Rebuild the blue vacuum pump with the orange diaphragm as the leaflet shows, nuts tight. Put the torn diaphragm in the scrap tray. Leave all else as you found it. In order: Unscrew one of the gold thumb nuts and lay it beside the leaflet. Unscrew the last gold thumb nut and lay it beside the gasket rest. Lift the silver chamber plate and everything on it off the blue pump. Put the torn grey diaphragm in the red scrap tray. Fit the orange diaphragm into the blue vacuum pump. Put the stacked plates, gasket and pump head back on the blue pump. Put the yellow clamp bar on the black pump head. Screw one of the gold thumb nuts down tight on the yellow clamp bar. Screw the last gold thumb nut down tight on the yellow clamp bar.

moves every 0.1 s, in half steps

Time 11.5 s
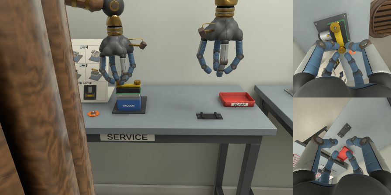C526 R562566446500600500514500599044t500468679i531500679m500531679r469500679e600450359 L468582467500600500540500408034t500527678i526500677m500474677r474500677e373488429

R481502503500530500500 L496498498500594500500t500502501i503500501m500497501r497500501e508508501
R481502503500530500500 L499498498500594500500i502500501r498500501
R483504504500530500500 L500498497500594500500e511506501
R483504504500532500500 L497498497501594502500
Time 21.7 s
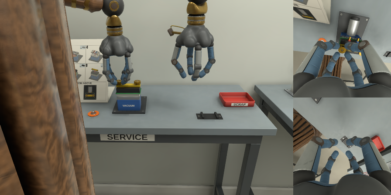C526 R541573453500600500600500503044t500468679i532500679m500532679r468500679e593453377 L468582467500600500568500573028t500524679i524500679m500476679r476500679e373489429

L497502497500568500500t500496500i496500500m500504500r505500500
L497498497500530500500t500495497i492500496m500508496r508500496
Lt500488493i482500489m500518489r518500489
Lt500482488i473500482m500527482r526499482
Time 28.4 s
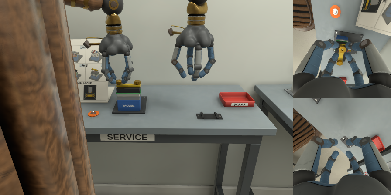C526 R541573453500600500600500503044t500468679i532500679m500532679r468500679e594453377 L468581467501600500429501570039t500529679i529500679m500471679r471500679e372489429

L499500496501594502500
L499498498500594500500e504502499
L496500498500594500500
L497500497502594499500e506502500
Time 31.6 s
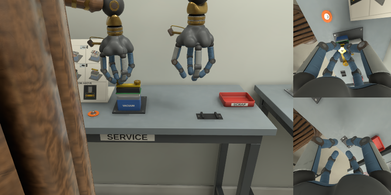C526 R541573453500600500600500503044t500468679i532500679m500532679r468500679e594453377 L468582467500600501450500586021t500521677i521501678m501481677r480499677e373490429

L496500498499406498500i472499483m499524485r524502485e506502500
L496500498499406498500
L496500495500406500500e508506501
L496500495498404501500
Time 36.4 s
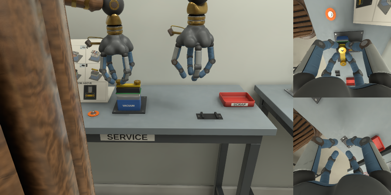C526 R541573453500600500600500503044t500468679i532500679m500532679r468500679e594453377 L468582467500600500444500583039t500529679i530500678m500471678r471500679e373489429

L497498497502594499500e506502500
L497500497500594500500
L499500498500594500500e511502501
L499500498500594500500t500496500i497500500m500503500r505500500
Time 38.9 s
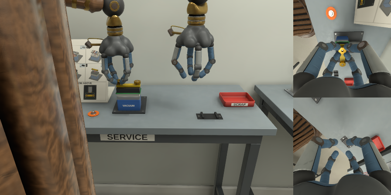C526 R541573453500600500600500503044t500468679i532500679m500532679r468500679e594453377 L468583467500600500434500575021t500521678i520500678m500480677r479500677e373490429

L496496498500406500500
L497496497500406500500e504500499
L497496497500406500500
L496496495500406500500e508500501
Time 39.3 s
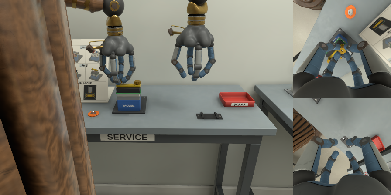C526 R541573453500600500600500503044t500468679i532500679m500532679r468500679e594453377 L468583468500600500400500503021t500521678i520499678m500480677r479500677e373490429

L496496495500406500500
L496496495500406500500e506504500
L496496495500404500500e508500501
L496496495500406500500
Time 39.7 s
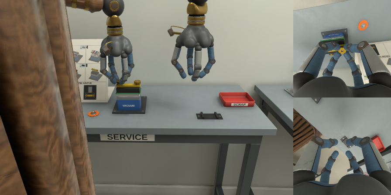C526 R541573453500600500600500503044t500468679i532500679m500532679r468500679e594453377 L468583468500600500423500436021t500521677i520499678m500480677r479500677e373490429

L496496495499406498500e506504500
L496496495499406498500
L496496495500406500500e508502501
L496496495500406500500i474502483m501524485
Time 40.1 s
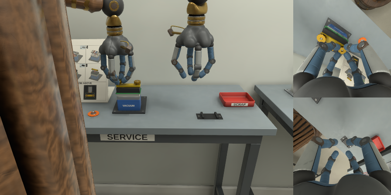C526 R541573453500600500600500503044t500468679i532500679m500532679r468500679e594453377 L468583468501600500476500403021t500521677i520499678m500480677r480500677e373490429

L498496494500406500500e508502501
L498496494500406500500
L498496494500406500500e508502501
L497498497499406498500
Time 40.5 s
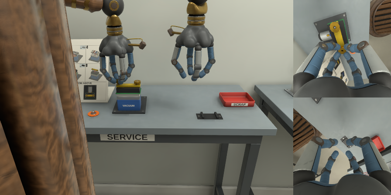C526 R541573453500600500600500503044t500468679i532500679m500532679r468500679e594453377 L468582468500600500554500416021t500521677i521500678m500480677r480500677e373490429

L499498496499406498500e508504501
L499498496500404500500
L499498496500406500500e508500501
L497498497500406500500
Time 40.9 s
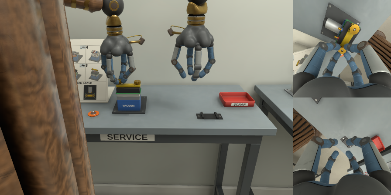C526 R541573453500600500600500503044t500468679i532500679m500532679r468500679e594453377 L468582468500600500594500465021t500521677i520500678m500480677r480500677e373490429

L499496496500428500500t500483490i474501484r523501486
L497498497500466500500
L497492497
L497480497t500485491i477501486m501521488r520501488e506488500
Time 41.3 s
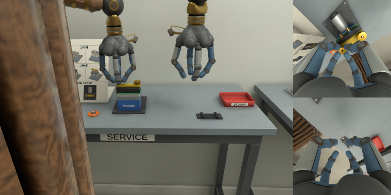C526 R541573453500600500600500503044t500468679i532500679m500532679r468500679e593453377 L468582467500600500600500506021t500521677i520500678m500480677r480500677e372490429

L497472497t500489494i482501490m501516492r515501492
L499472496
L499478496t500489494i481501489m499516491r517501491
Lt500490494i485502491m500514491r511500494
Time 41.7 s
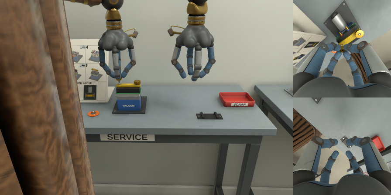C526 R541573453500600500600500503044t500468679i532500679m500532679r468500679e594453377 L468577467500600500600500506016t500520677i518498676m500484676r482501676e372487429

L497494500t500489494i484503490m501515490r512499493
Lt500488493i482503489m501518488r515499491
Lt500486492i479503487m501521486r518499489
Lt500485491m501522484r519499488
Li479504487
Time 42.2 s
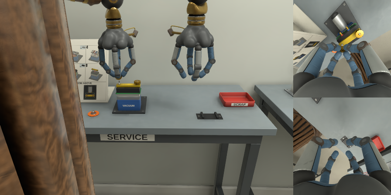C526 R541573453500600500600500503044t500468679i532500679m500532679r468500679e594453377 L468576467500600500600500506016t500519676i517498676m500484676r482501676e372487429

R493498498 L493500498r519498488
R483498502 L482502497500504500500
R463498506 L462508496500510500500
R440496513 L439514497502514499500m502523483e455504497
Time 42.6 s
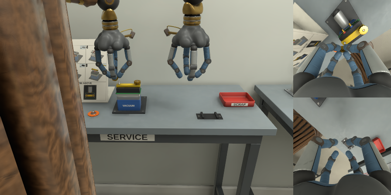C526 R535573454500600500600500503044t500468679i532500679m500532679r468500679e592454379 L463578467500600500600500501016t500519676i517499676m500484676r482501676e368487429

R418496518 L418518497502518499500e435502492
R406496520 L404520499500522500500e423506487
R402498521 L400524497498522501500e426512485
R402496521 L401522496498522501500i479504488m502524483r518497489e426512482
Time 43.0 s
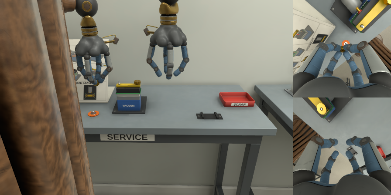C526 R515572460500600500600500503044t500468679i532500679m500532679r468500679e584455393 L442583467500600501599500484016t500519676i517499676m500484676r482501676e351488426

R404496520 L404524496500524500500e426508479
R402498518e441516569 L404530496500524500500e428514478
R406496520e440512568 L408538498500522500500e436520478
R415498518e443514560 L418556497498522501500e450530479
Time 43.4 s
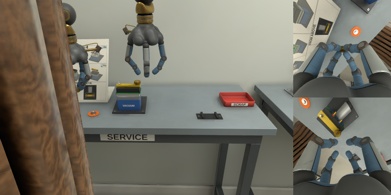C526 R495572464500600500600500503044t500468679i532500679m500532679r468500679e572456407 L422591467500600501594500467016t500519676i518499676m500484676r482501676e334490420

R432500514 L438572496498522501500i479505487m502525481e470540484
R457498508 L461578497500520500500e489546491
R479498503 L479570497500516500500e502542496
R493498498 L490552498501512502500e506534498
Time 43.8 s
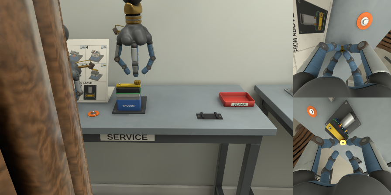C526 R486573467500600500600500503044t500468679i532500679m500532679r468500679e565458414 L414607467500600500589500454016t500520676i518500676m500484676r482501676e329498418

L497536497503508500500t500493496i489502494m501513491r509498495e508524501
L500524497t500499500i499500500m500500501r501500500
L499514498t500501500i501500500m500499500r499500500
Lt500501499i501500499m500498500r498500500
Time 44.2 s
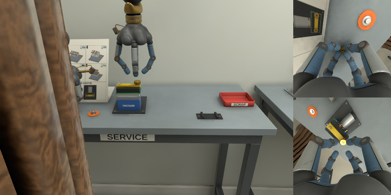C526 R486572466500600500600500503044t500468679i532500679m500532679r468500679e565458414 L414611467500600501588500452018t500522677i520499677m500484676r482501676e330501417

Lt500502499i501500499m500497500r497500500
Lt500502500i502500500m500496501r496500501
Lt500504500i504500500m500493501r494500501
L497508497m501492502r493500502
